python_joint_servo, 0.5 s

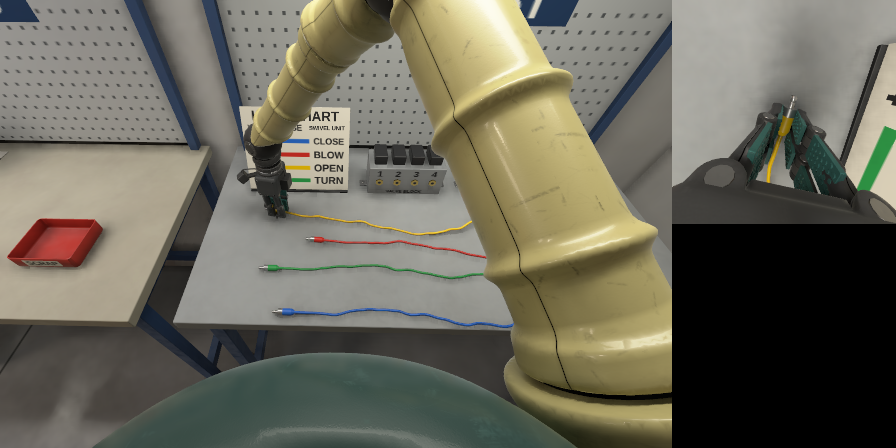R joints 122 -15 30 88 -31 -38 -25, 716 181 872, 0 0 -100, 98 -19 0, 15. Torso joints 680. Base. Camera 127 2 1523, 63 1 -77, 2 -100 0
arm.servo_j([2.123, -0.264, 0.532, 1.537, -0.533, -0.666, -0.444])
arm.gripper.move(0.015)
torso.move(0.680)
base.move(0.000, 0.000, 0.000)

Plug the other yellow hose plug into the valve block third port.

arm.servo_j([2.231, -0.204, 0.524, 1.679, -0.501, -0.633, -0.392])
arm.gripper.move(0.007)
